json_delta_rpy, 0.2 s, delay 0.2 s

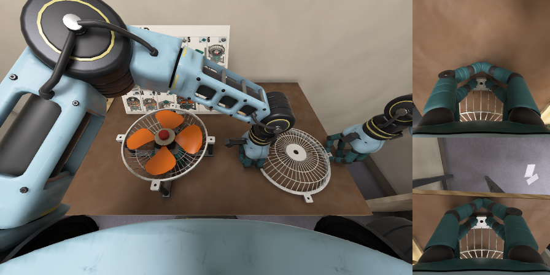R 330 -447 14, 0 -1 -100, -100 -5 0, 0, tips 19 -3 130, 19 6 130, -19 15 130, -19 -14 130. L 313 -139 14, 0 -1 -100, 100 6 0, 0, tips 19 5 127, 19 -4 126, -19 -14 130, -19 15 130. Base. Head 0 57. Camera 119 -1 445, 54 0 -84, 0 -100 0

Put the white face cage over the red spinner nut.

{"right": {"position": {"x": 0.7, "y": 0.6, "z": 5.6}}, "left": {"position": {"x": 0.6, "y": -0.4, "z": 6.7}}}
